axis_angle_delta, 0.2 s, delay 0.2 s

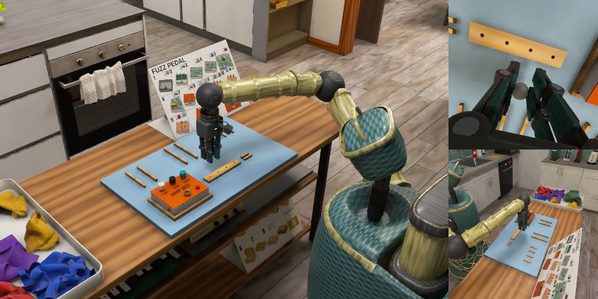R 658 65 85, 0 0 -100, -4 100 -1, 22. Base. Camera -418 999 1080, 60 -56 -57, -68 -73 0

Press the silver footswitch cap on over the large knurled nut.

position: -7.4 10.5 2.2; rotation: 0.74 0.67 0.08 0.4; gripper: 0.0
base: 0.0 0.0 0.0
